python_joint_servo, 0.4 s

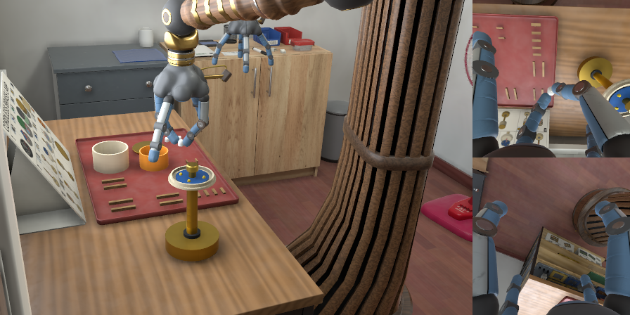R joints 105 105 -124 142 72 -57 -53, 297 -499 160, 0 0 -100, 0 100 0, 195, tips 0 -110 179, 109 0 179, 0 109 179, -109 0 179. L joints 72 94 -107 125 83 -73 27, 531 356 196, 1 0 -100, -89 45 -1, 10, tips 0 15 179, 131 0 170, 0 -14 179, -127 0 171. Torso joints 422. Base. Camera 521 1506 681, -10 -90 -42, -100 9 4
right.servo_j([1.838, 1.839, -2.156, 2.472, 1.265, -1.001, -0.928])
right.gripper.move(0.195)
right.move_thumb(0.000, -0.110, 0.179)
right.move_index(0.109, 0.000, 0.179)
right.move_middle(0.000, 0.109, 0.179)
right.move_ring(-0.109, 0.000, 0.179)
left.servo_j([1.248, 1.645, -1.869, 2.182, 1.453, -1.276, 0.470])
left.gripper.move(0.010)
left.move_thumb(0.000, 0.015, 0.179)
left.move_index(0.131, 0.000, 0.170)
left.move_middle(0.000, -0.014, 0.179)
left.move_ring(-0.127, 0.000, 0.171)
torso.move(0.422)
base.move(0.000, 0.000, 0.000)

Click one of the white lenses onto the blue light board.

right.servo_j([1.836, 1.837, -2.157, 2.471, 1.264, -1.002, -0.926])
left.servo_j([1.414, 1.693, -1.829, 2.122, 1.539, -1.288, 0.324])
left.gripper.move(0.000)
left.move_thumb(0.000, 0.011, 0.177)
left.move_index(0.135, 0.000, 0.166)
left.move_middle(0.000, -0.008, 0.176)
